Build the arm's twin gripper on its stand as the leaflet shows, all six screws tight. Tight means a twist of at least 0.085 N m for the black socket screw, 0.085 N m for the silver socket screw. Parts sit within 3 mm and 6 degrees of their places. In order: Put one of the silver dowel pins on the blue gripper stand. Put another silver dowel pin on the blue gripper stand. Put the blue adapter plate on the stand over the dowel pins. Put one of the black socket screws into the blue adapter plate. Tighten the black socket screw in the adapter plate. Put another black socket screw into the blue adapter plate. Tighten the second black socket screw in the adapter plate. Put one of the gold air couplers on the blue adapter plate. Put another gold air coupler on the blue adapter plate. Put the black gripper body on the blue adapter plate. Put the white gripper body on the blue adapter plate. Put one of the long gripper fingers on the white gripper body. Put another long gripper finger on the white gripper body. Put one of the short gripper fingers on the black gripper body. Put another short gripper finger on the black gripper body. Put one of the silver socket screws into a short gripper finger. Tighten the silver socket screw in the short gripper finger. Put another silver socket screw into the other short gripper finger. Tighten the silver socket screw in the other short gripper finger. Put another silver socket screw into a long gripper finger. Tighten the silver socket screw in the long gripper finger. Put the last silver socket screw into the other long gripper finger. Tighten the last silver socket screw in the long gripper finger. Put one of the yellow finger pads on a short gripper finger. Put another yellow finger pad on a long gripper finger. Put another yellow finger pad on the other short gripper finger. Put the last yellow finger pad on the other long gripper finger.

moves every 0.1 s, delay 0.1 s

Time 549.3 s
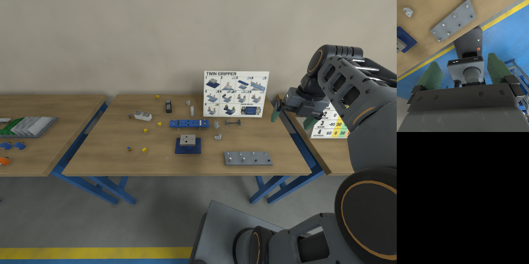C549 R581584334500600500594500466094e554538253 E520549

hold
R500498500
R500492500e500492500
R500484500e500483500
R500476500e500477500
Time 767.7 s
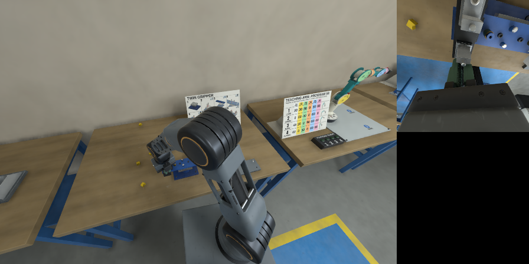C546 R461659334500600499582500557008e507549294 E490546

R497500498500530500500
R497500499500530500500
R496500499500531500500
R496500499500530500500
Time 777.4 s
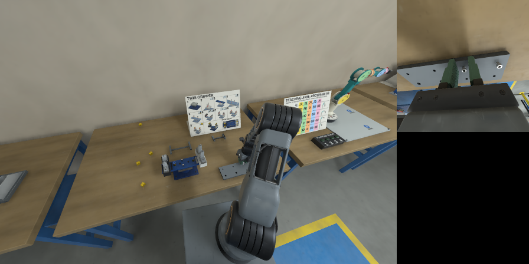C546 R572687364499600500596501528024e557564323 E490546

R500500500500500500476
hold
hold
hold
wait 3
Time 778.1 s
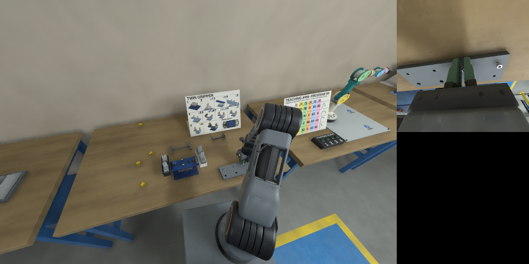C546 R572687364499600500596501528008e558564323 E490546

hold
R500494500
R500483500
R496474503500499500500
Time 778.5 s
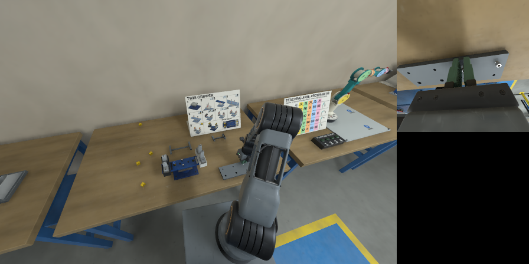C546 R572685364499600500596501528008e557564322 E490546

R490471508500498500500
R481471515500497500500
R471470522500495500500
R464471525500494500500
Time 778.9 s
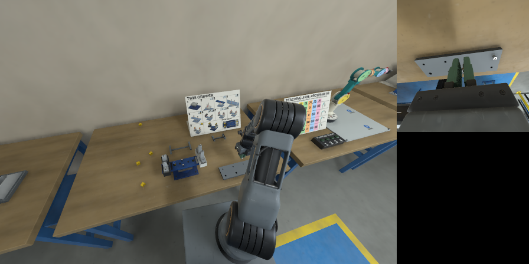C546 R566673368500600500595500531008e553558317 E490546

R460474524500493500500
R458475521500493501500
R455476517500492501500
R453478513500492501500
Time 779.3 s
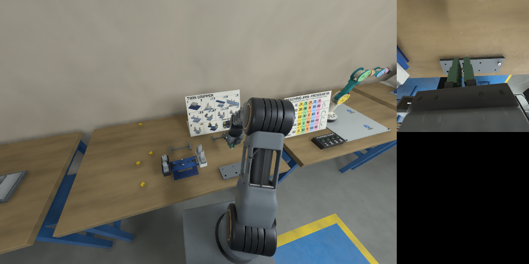C546 R550662378500600500591500541008e544555316 E490546

R452479510500492500500
R451481505500492500500
R449483500500492500500
R449485495500492501500
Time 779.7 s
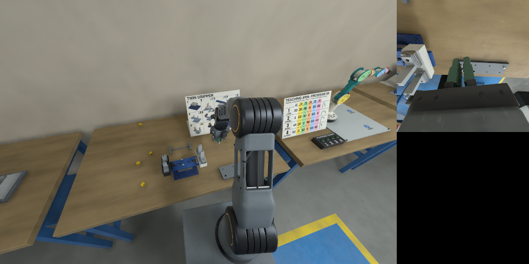C546 R529653381500600500586500551008e535553313 E490546

R449487490500493501500
R452492486499494501500
R456498484499495500500
R466505486500496500500
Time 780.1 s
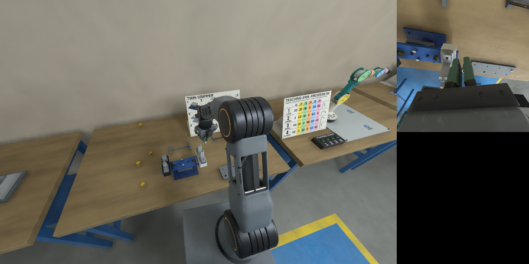C546 R508649377500600499580501559008e527551310 E490546

R479512491
R492512496500499501500
R498507499
hold
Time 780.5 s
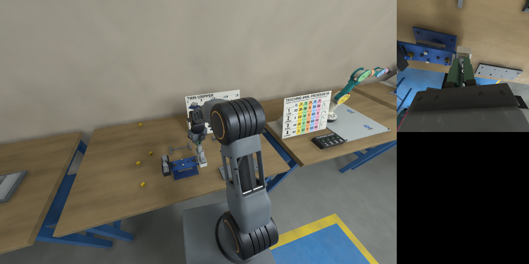C546 R500653373500600499578501562008e523552309 E490546

hold
hold
R501502498
R501505497
R501507498
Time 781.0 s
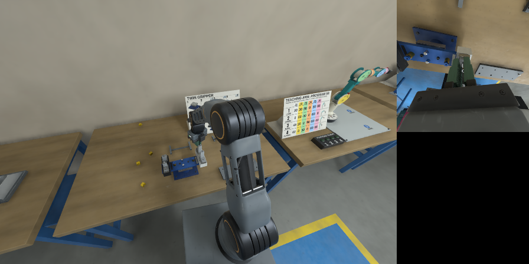C546 R500653373499600500578501562008e523552309 E490546

R500508499
R500510500
R500511500
R501507500
